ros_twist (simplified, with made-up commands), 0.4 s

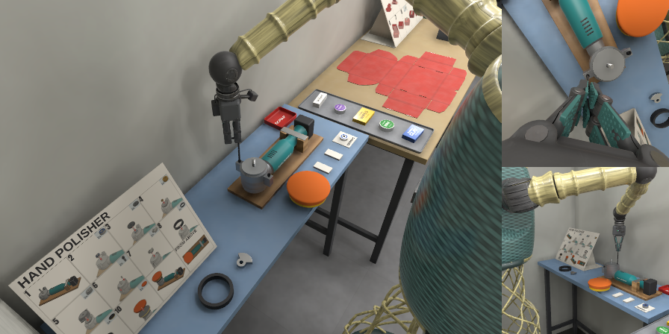R 742 -115 201, -1 0 -100, -69 72 1, 4. Base. Camera 162 527 929, 44 -55 -71, -80 -59 -4

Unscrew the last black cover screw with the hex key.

twist: {linear: {x: -0.001, y: 0.000, z: 0.017}, angular: {x: 0.00, y: 0.00, z: 0.00}}
gripper: {position: 0.000}
cmd_vel: {linear: {x: 0.000, y: 0.000}, angular: {z: 0.000}}
